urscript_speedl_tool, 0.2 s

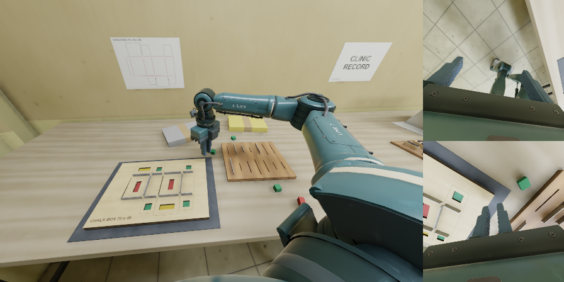R -21 355 444, -1 100 0, 65 1 76, 15. L -492 296 -23, 0 100 0, 62 0 78, 110. Base. Head -34 35. Camera 423, 0 57 82, 100 0 0

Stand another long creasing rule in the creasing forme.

speedl(in_tool([-0.078, 0.248, -0.007, -0.01, -0.02, 1.34]), a=5) # right
rq_move(220) # right
speedl(in_tool([0.000, 0.000, 0.000, 0.00, 0.00, 0.00]), a=5) # left
rq_move(0) # left
set_base([0.000, 0.000, 0.00])
set_head([0.00, 0.00])
